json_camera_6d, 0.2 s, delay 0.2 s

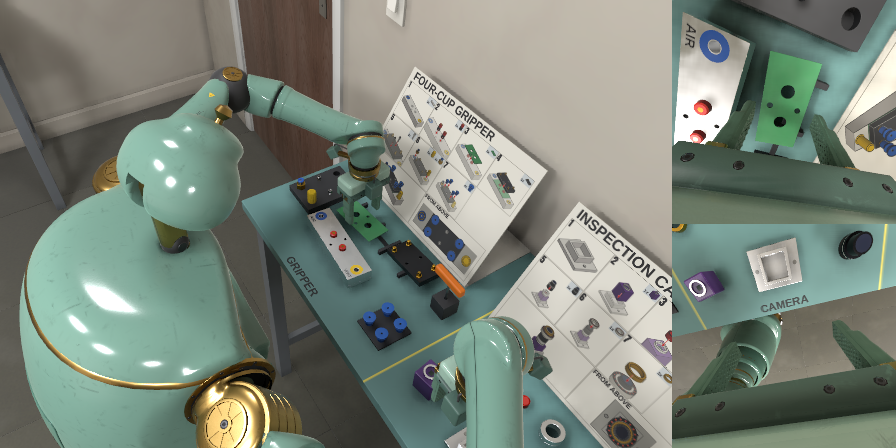R 185 293 863, -1 68 73, 50 64 -59, 110. L 61 -30 1371, 1 68 74, 80 -44 40, 66. Base. Camera 1828, 0 -68 -73
{"right": {"position": [0.185, 0.293, 0.863], "rotation": [0.866, -0.357, 0.350, 0.500, 0.636, -0.588], "gripper": 0.110}, "left": {"position": [0.061, -0.030, 1.371], "rotation": [-0.600, -0.586, 0.545, 0.800, -0.444, 0.403], "gripper": 0.066}, "base": [0.000, 0.000, 0.000]}

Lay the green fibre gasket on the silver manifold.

{"right": {"position": [0.185, 0.293, 0.863], "rotation": [0.866, -0.357, 0.350, 0.500, 0.636, -0.588], "gripper": 0.110}, "left": {"position": [0.061, -0.021, 1.380], "rotation": [-0.599, -0.587, 0.545, 0.801, -0.444, 0.402], "gripper": 0.066}, "base": [0.000, 0.000, 0.000]}
